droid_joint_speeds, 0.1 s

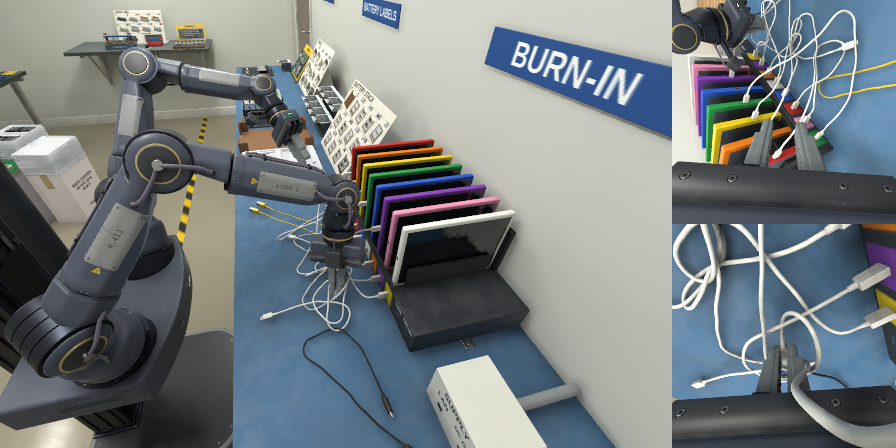R joints -41 57 -48 70 2 76 124, 549 -157 48, -9 -30 -95, 88 -47 7, 6. L joints 46 23 50 88 12 55 16, 539 189 199, 36 -70 -61, -28 55 -79, 24. Torso joints 400. Base. Camera 432 -585 607, 20 74 -64, 97 -24 1

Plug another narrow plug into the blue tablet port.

[-0.07, -0.12, 0.00, -0.08, -0.09, 0.13, -0.17, 0.97, 0.00, 0.00, 0.00, 0.00, 0.00, 0.00, 0.00, 0.78, 0.000, 0.000, 0.000, 0.00]
